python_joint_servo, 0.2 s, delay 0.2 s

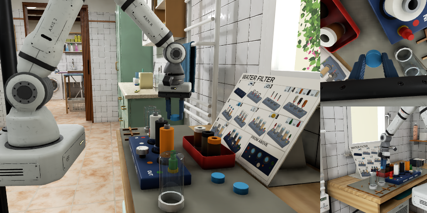R joints -10 20 117 9 40 -70, 514 104 118, 3 11 -99, -96 29 0, 33. Torso joints 455. Base. Camera 422 -761 309, 4 98 -18, 100 -4 0
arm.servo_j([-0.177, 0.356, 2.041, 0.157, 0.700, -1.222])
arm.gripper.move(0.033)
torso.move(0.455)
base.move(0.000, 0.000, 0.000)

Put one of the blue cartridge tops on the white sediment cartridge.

arm.servo_j([0.047, 0.092, 2.238, 0.480, 0.736, -1.535])
arm.gripper.move(0.023)
